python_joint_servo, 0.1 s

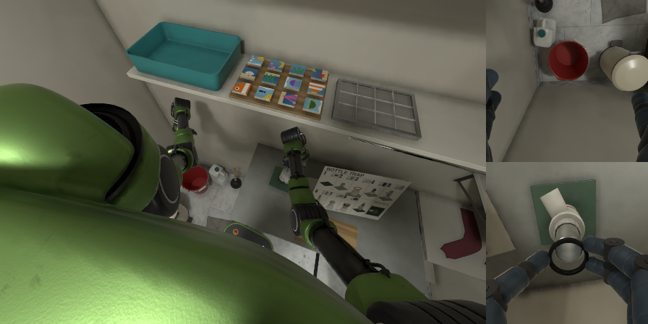R joints -28 25 70 -37 -109 -73, 560 -35 224, -1 3 -100, -6 100 3, 32, tips 0 -25 145, 12 24 146, -12 24 146. L joints 41 32 54 -28 -115 -46, 442 593 199, 0 0 -100, -100 0 0, 126, tips 0 75 145, 12 -74 147, -12 -74 147. Torso joints 843. Base. Camera 91 31 1029, 41 20 -89, 45 -89 0
right.servo_j([-0.483, 0.432, 1.221, -0.638, -1.895, -1.281])
right.gripper.move(0.032)
right.move_thumb(0.000, -0.025, 0.145)
right.move_index(0.012, 0.024, 0.146)
right.move_middle(-0.012, 0.024, 0.146)
left.servo_j([0.711, 0.553, 0.946, -0.483, -2.016, -0.806])
left.gripper.move(0.126)
left.move_thumb(0.000, 0.075, 0.145)
left.move_index(0.012, -0.074, 0.147)
left.move_middle(-0.012, -0.074, 0.147)
torso.move(0.843)
base.move(0.000, 0.000, 0.000)

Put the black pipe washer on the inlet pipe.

right.servo_j([-0.485, 0.433, 1.209, -0.636, -1.886, -1.272])
right.gripper.move(0.017)
right.move_thumb(0.000, -0.016, 0.142)
right.move_index(0.012, 0.017, 0.144)
right.move_middle(-0.012, 0.016, 0.144)
left.servo_j([0.711, 0.553, 0.945, -0.483, -2.015, -0.806])
